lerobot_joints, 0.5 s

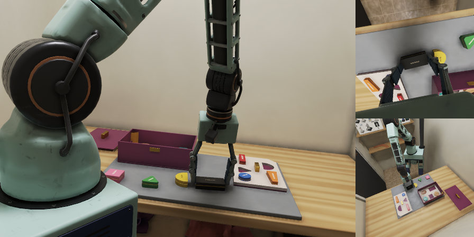R joints 16 37 20 117 -12 20 -29, 506 42 45, 16 13 -98, -63 77 0, 79. Torso joints 380. Camera -179 -395 397, 75 62 -24, 65 -76 7
{"j1.pos": 16.0, "j2.pos": 36.6, "j3.pos": 19.9, "j4.pos": 116.5, "j5.pos": -11.9, "j6.pos": 19.6, "j7.pos": -29.2, "grip.pos": 57, "t1.pos": 379.6}

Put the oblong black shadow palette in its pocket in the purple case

{"j1.pos": 16.6, "j2.pos": 33.3, "j3.pos": 21.3, "j4.pos": 116.7, "j5.pos": -10.6, "j6.pos": 22.7, "j7.pos": -28.8, "grip.pos": 49, "t1.pos": 379.7}
